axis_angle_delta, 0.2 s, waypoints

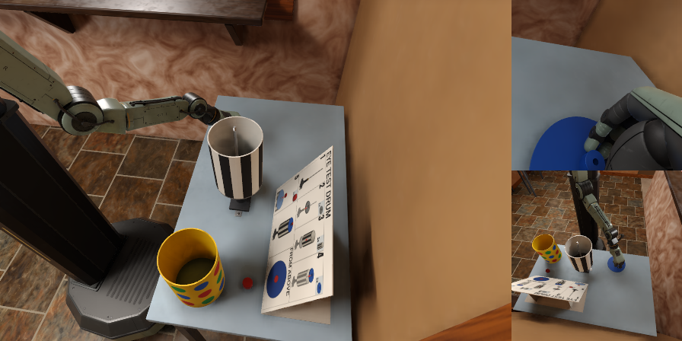R 426 452 793, 0 0 -100, 74 67 0, 25, tips 20 32 149, 31 74 150, 8 78 150, -14 48 80. Camera 760 -339 1715, -17 57 -80, 96 27 -1

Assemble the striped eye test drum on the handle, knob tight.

position: 0.0 -0.1 0.1; gripper: 0.8; thumb: 0.1 0.9 -0.2; index: 0.0 -0.2 -0.1; middle: 0.0 -0.5 -0.1; ring: 0.0 0.0 -0.3
